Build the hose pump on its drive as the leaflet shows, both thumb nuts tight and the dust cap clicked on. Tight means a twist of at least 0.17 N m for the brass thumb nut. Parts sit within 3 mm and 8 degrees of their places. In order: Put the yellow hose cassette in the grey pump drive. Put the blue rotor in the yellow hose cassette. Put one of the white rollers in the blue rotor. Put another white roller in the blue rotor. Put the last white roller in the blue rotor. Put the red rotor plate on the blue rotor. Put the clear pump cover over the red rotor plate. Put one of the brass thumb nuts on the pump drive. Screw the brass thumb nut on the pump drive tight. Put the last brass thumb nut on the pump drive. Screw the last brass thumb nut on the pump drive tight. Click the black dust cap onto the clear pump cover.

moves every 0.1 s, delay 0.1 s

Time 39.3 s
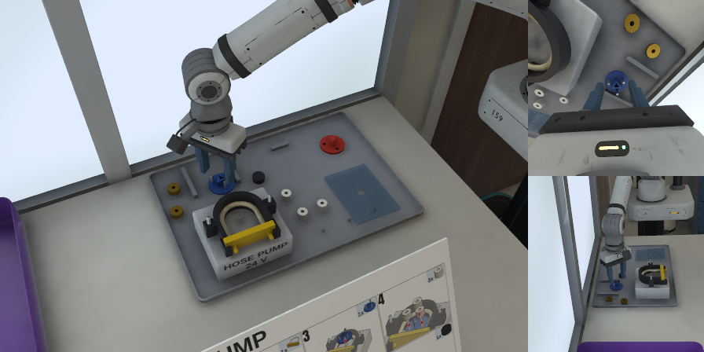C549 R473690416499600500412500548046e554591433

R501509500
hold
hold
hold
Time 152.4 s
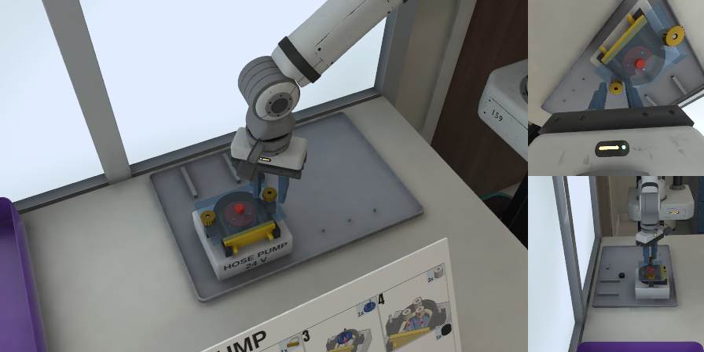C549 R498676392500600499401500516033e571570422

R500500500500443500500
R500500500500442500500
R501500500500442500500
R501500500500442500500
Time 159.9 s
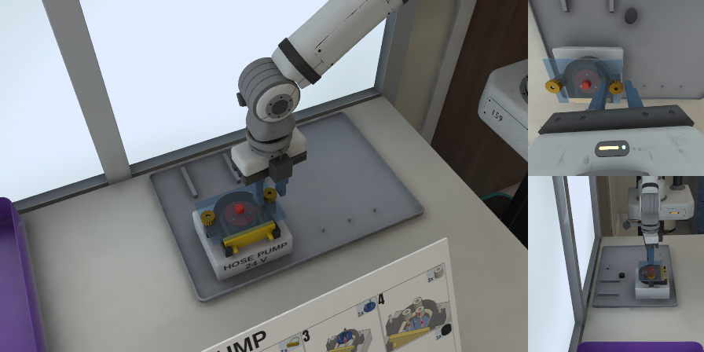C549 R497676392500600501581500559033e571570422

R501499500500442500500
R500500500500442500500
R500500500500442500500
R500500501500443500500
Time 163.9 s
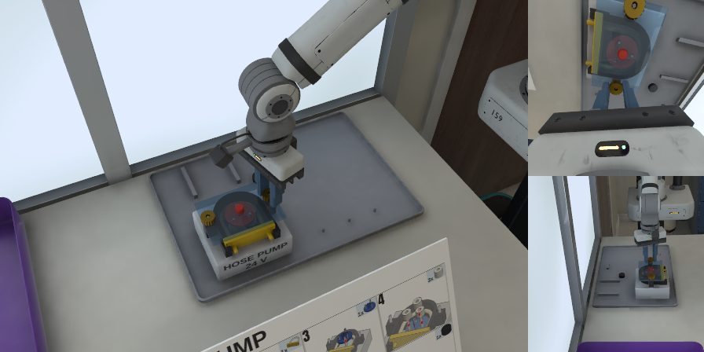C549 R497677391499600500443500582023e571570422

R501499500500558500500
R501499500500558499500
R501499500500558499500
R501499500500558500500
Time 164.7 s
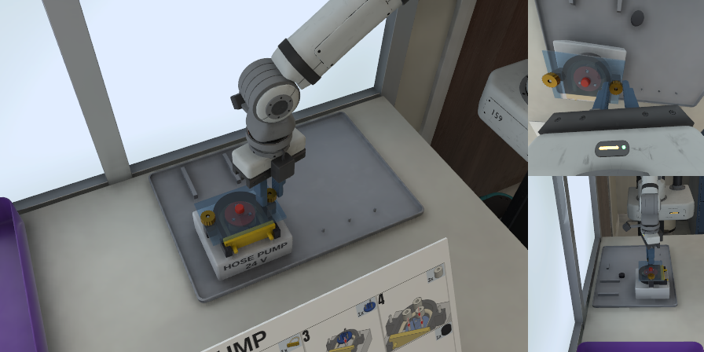C549 R497677392500600501586500552023e571570422

R501499500500558500500
R500499500500558500500
R500499500500558500500
R500499500500556500500
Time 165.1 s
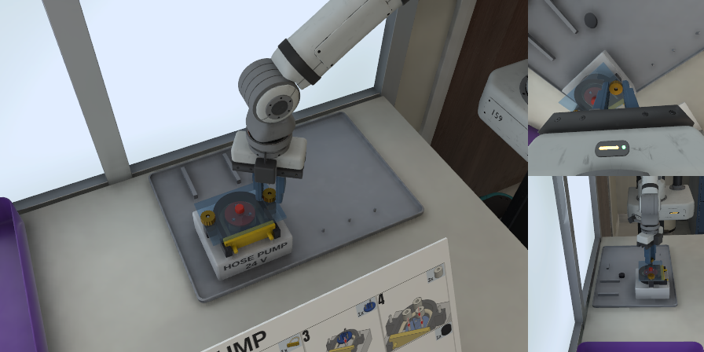C549 R497677392501600501596500473023e571570422

R500499500500551500500
R500498500500542500515
R500498500500526500510
hold
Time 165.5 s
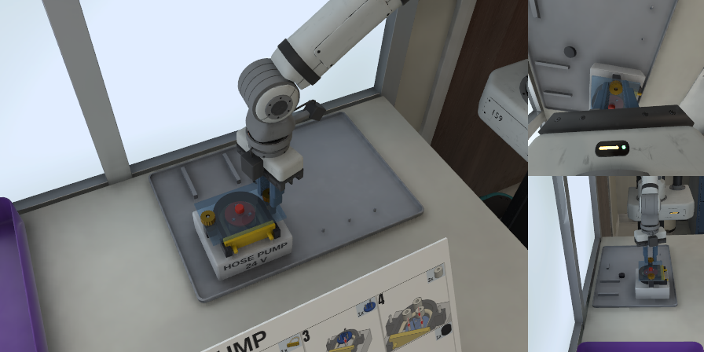C549 R497677392501600500559500420023e571570422

hold
hold
hold
R501501500500484500500
R501500500500467500500
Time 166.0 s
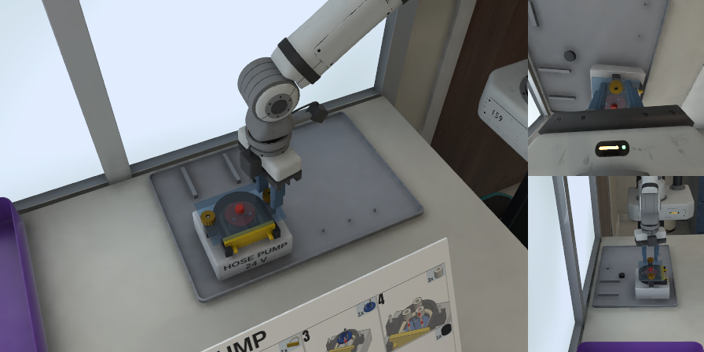C549 R497676392501600500556500417033e571570422

R500500500500453500500
R500500500500447500500
R500500500500443500500
R501500500500442500500
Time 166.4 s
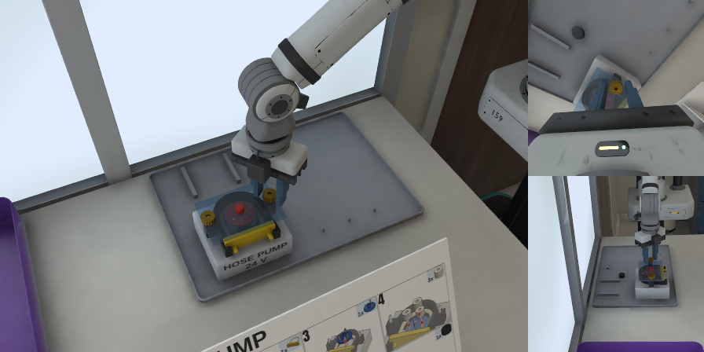C549 R497677392501600501592500462033e571570422

R500500500500442500500
R500500500500442500500
R500500500500442500500
R500500500500442500500
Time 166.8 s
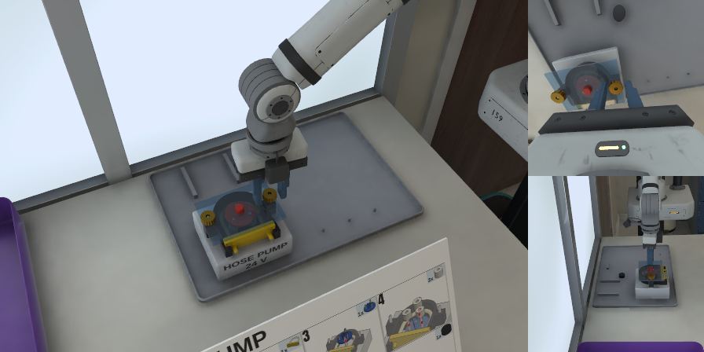C549 R497677392500600501591500541033e571570422

R500499500500442500500
R500499500500443500500
R501500500500443500500
R501500501500442500500
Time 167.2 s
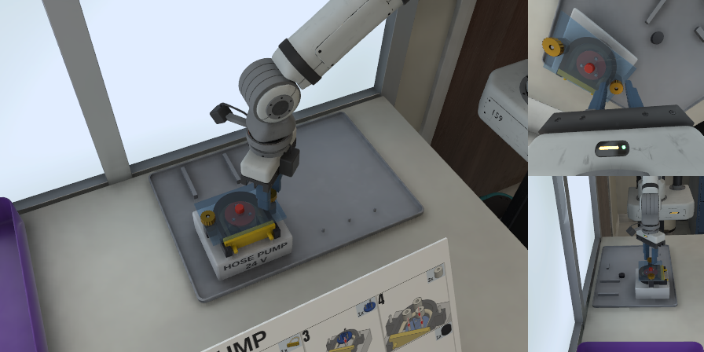C549 R497677391499600500532500595033e571570422

R500500500500442500500
R500500500500442500500
R500500500500442500500
R500500501500442500500
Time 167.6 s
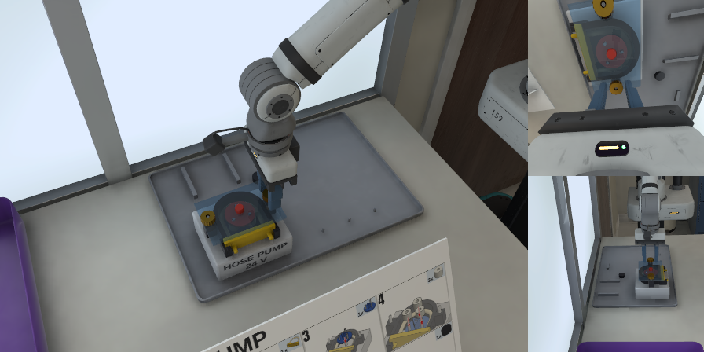C549 R497677391499600500453500588033e571570422

R500500501500442500500
R500500500500442500500
R500500500500442500500
R500499500500442500500
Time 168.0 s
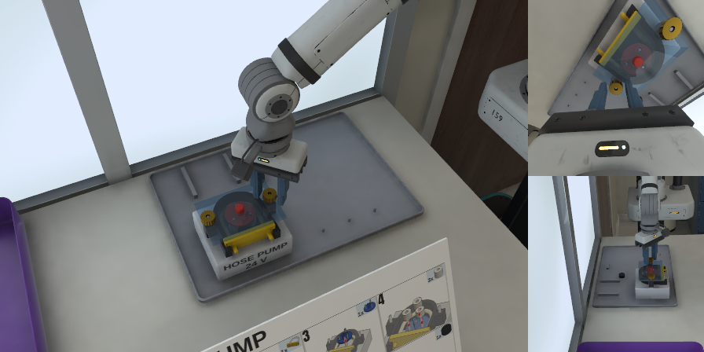C549 R498677391500600499404500526033e571570422

R500500500500442501500
R500500500500443501500
R501500500500443500500
R500499500500442500500
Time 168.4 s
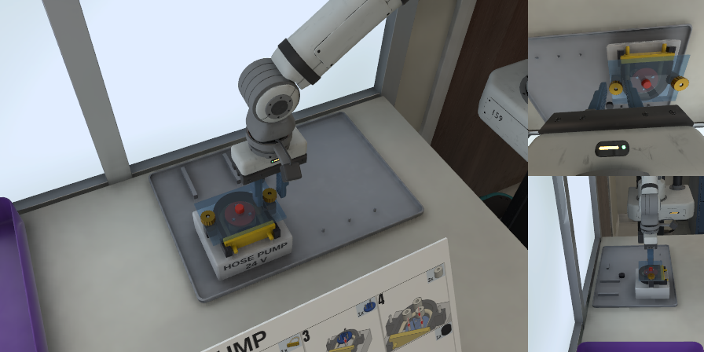C549 R498677392500600499415499448033e571570422

R500500500500442500500
R500500500500443501500
R500500500500449500500
R500499500500458500483
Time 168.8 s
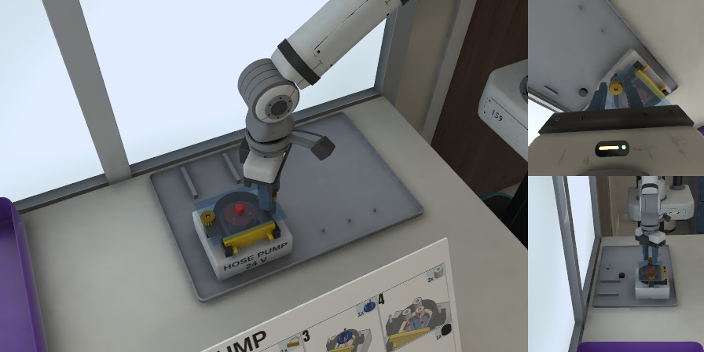C549 R498677392501600500479500402033e571570422

R500500500500475500500
R500500500500490500500
hold
hold
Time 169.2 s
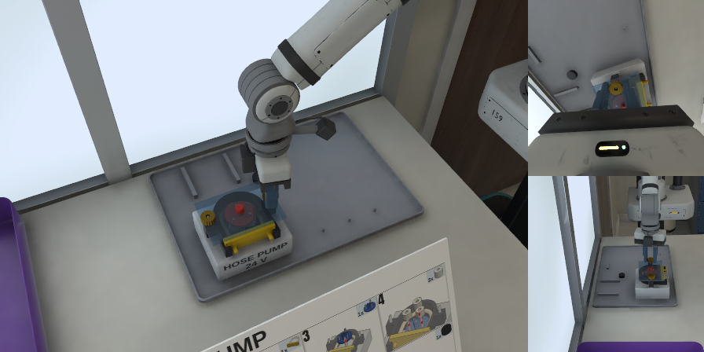C549 R497677392501600500519500402024e571571422

hold
hold
R500500500500500500490
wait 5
R500500500500516500500
R500500500500533500500
R501500500500547500500
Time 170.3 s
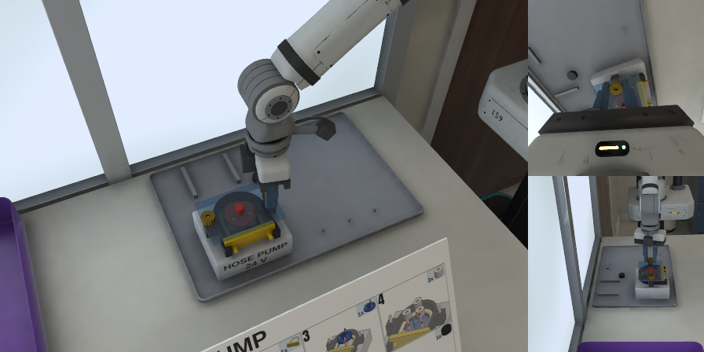C549 R498677392501600500512500401023e571571422

R501500500500553500500
R501500500500557500500
R501500500500558500500
R501500500500558500500
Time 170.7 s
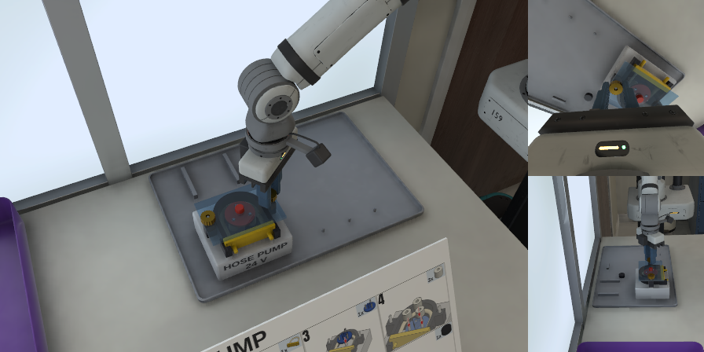C549 R498677392500600499444500417023e571570422

R501500500500558500500
R501500500500558500500
R501499500500558500500
R500499500500558500500
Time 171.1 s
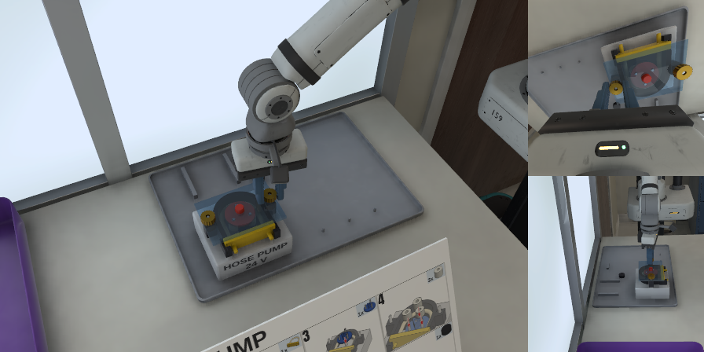C549 R498677392500600499401500485023e571570422

R500499500500558500500
R500499500500557500500
R500499500500557500500
R500499500500558500500
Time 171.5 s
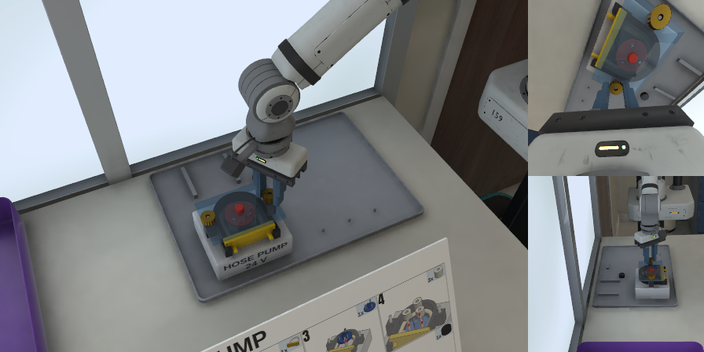C549 R498677391499600500421500561023e571570422

R500499500500558500500
R500499500500558500500
R500499500500558500500
R500499500500558500500
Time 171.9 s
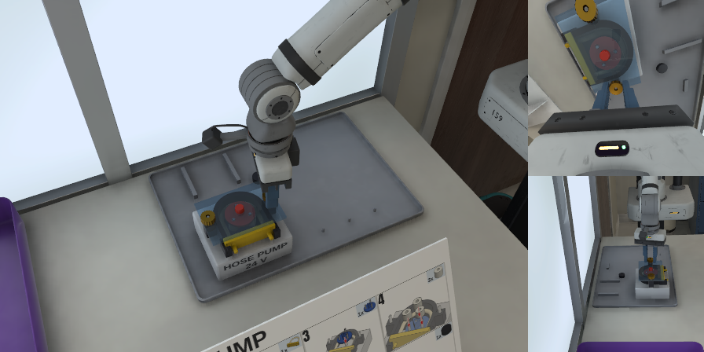C549 R497677391499600500490500600023e571570422

R500499500500558500500
R500499500500558500500
R500499500500558500500
R500499500500558500500
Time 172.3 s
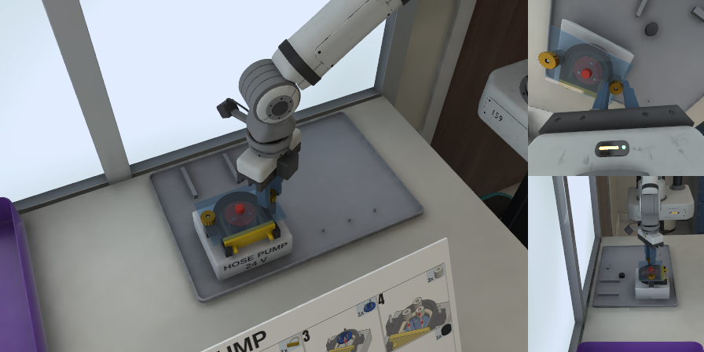C549 R497677392500600500566500575023e571570422

R500499500500558500500
R500499500500558500500
R500499500500558500500
R500499500500558500500
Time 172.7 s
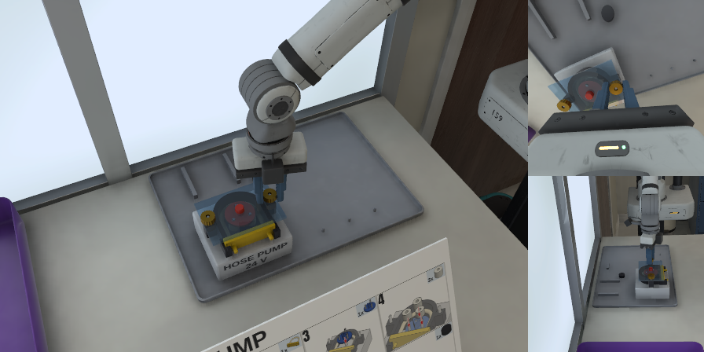C549 R497677392500600501600500504023e571570422

R500499500500556500500
R500499500500551500500
R500499500500542500514
R500499500500526500509
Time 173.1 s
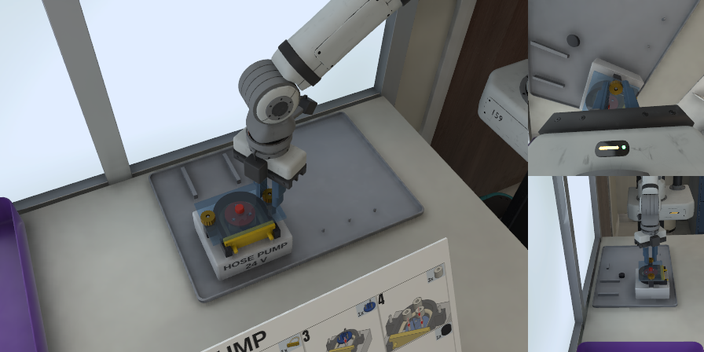C549 R497677392500600500574500432023e571571422

hold
hold
hold
hold
R501500500500484500500
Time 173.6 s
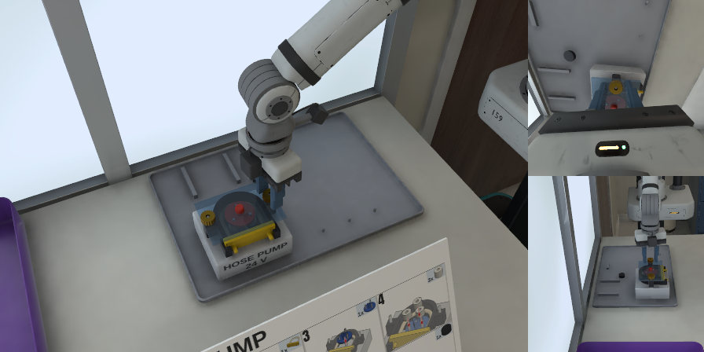C549 R497677392500600500556500417032e571570422

R501500500500467500500
R500500500500452500500
R500500500500445500500
R500500501500442500500
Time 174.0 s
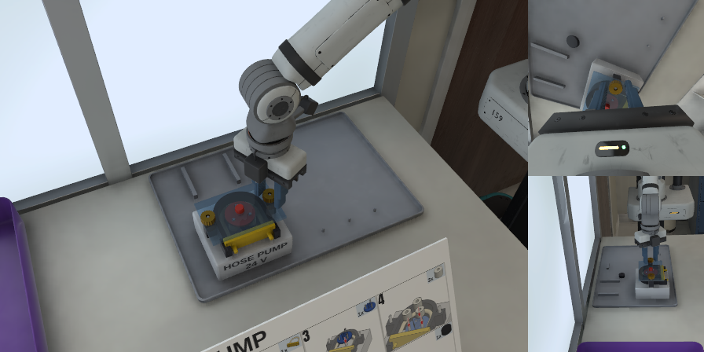C549 R497677392500600501584500445032e571570422

R501500501500441500500
R500500500500441500500
R500500500500441499500
R500499500500441499500
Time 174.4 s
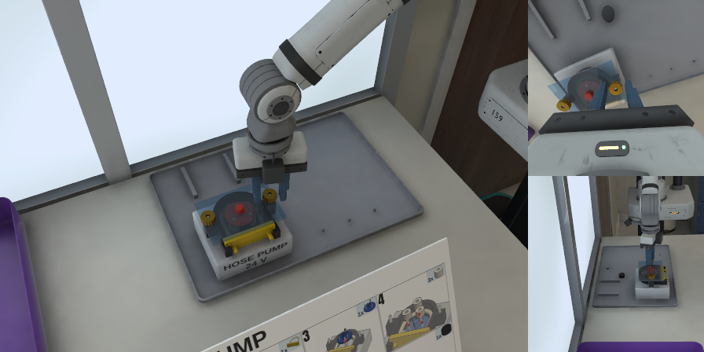C549 R497677392500600501597500525032e571570422

R500499500500441500500
R500499500500441500500
R501500500500441500500
R500500500500441500500
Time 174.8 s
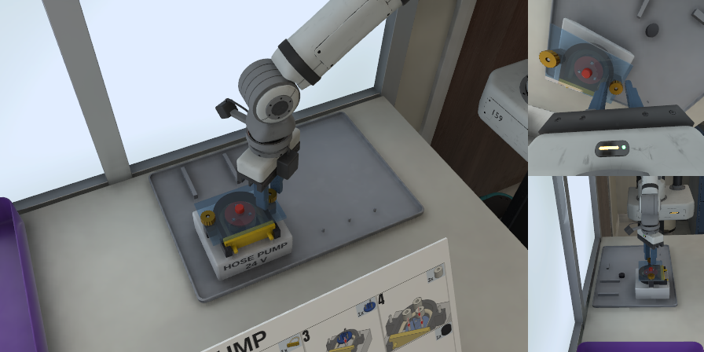C549 R497677392500600501547500588032e571570422

R500500500500441500500
R500500500500441500500
R501500500500443500500
R500500500500448500500
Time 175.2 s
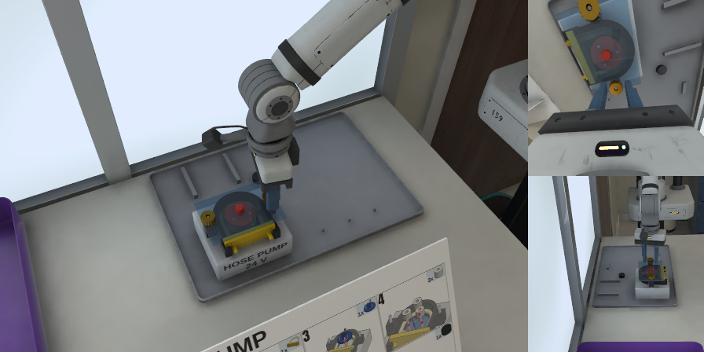C549 R497677391499600500467500594032e571571422

R500500500500457500479
R500500500500474500500
R500500500500490500500
hold
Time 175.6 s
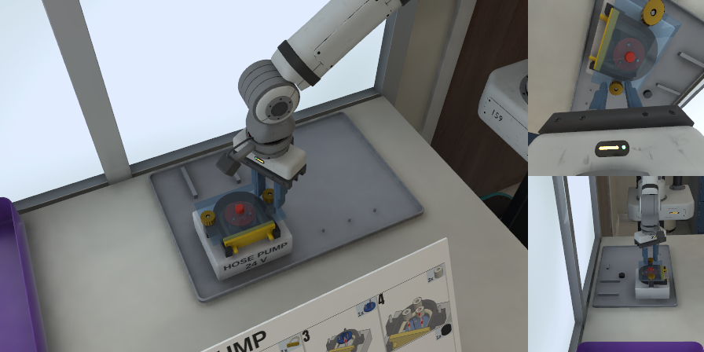C549 R498677391500600500419500559026e571571422

hold
hold
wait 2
R500499500500516500500
R501499500500533500500
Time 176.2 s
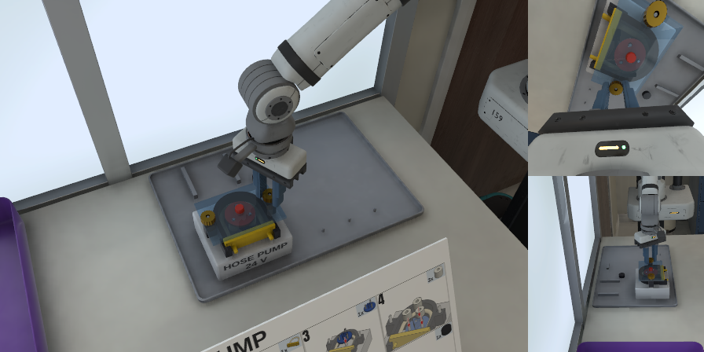C549 R498677391500600500419500559023e571571422

R501499500500546500500
R501499500500553500500
R501499500500557500500
R501499500500557500500
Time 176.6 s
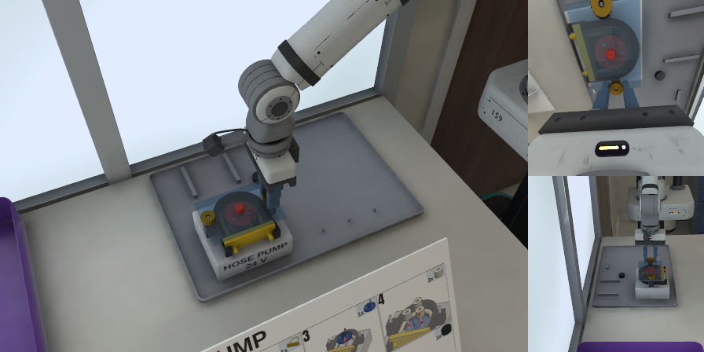C549 R497677391499600500474500596023e571571422

R501499500500557500500
R501499500500556500500
R501499500500551500500
R501499500500544500500
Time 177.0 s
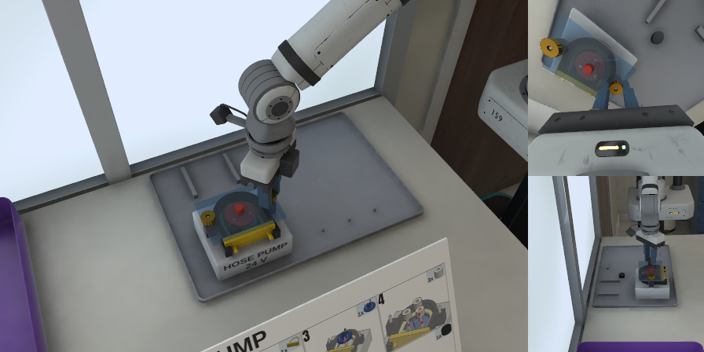C549 R497677392500600500550500587023e571570422

R501499500500534500500
R501499500500526500500
R500499500500522500500
R500499500500521500500
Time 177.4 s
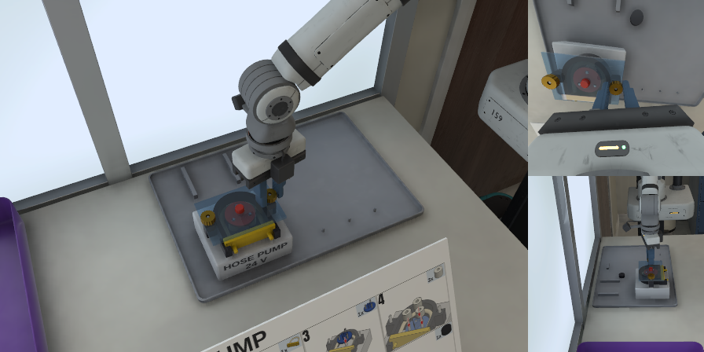C549 R497677392500600501583500556023e571570422

R500499500500521500500
R500499500500521500500
R500499500500522500500
R500499500500521500500
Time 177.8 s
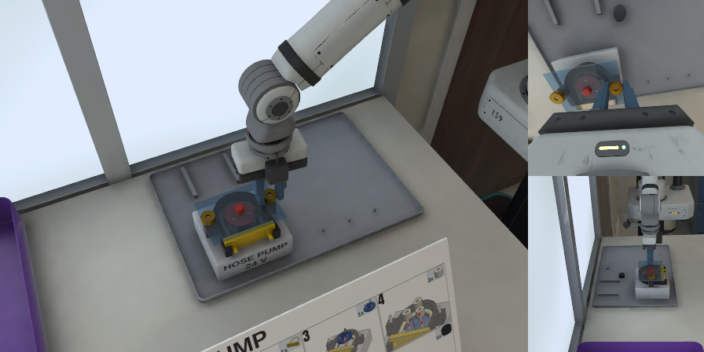C549 R497677392500600501596500529023e571571422

R500499500500516500500
R500499500500511500500
R500499500500509500500
R500499500500508500500
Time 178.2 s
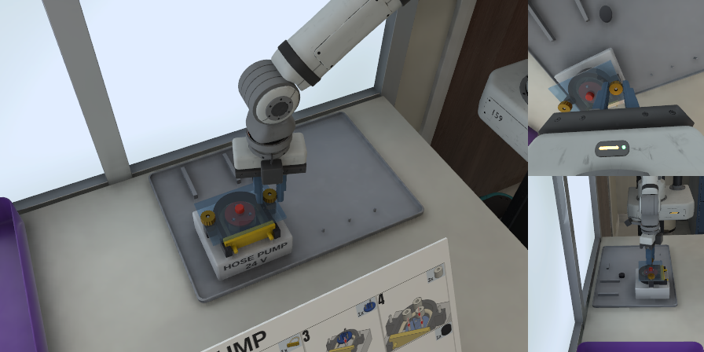C549 R497677392500600501600500509024e571571422

R500499500500508500500
R500499500500508500500
R500499500500507500500
R500499500500507500500
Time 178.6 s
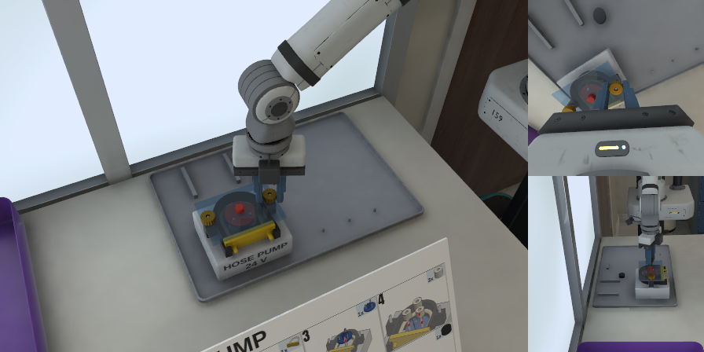C549 R497677392501600501600499499024e571571422

R500499500500507500500
R500499500500508500500
R500499500500508500500
R500499500500508500500
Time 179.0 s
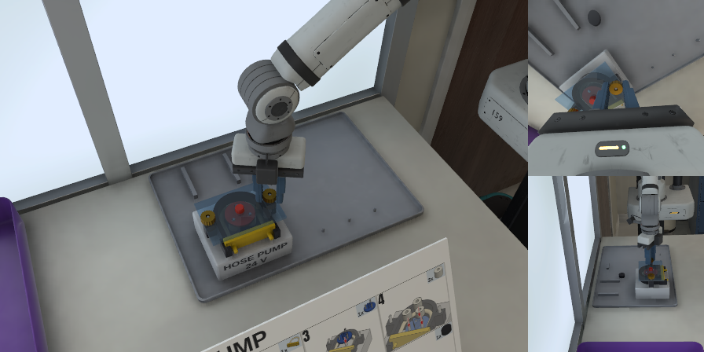C549 R497677392501600501599499489023e571571422

R500499500500513500500
R500499500500518500500
R500499500500521500500
R500500500500521501500
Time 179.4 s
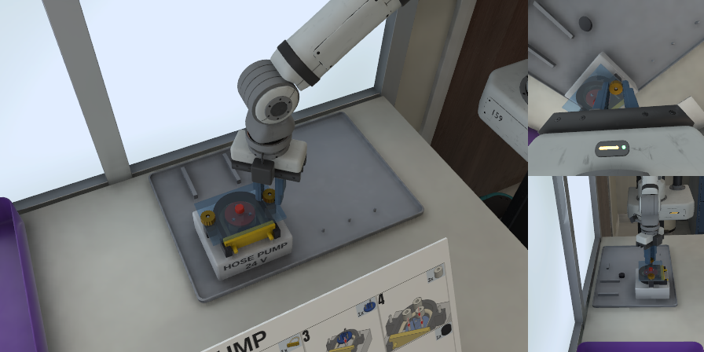C549 R497677392501600500595499469022e571571422

R500499501500521501500
R500499501500521500500
R500500500500493500500
hold
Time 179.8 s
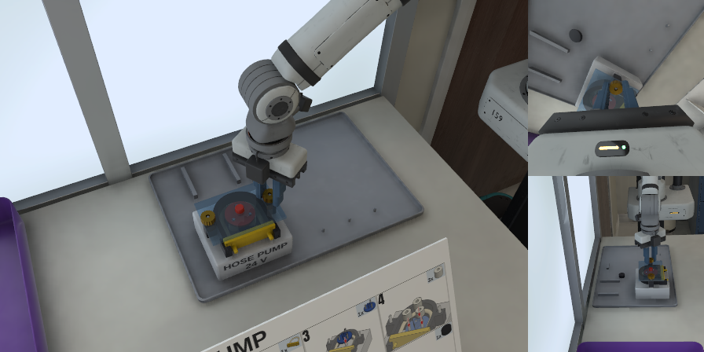C549 R497677392501600500584500446022e571571422

hold
hold
hold
R500500500500499500515
R500500500500499500510
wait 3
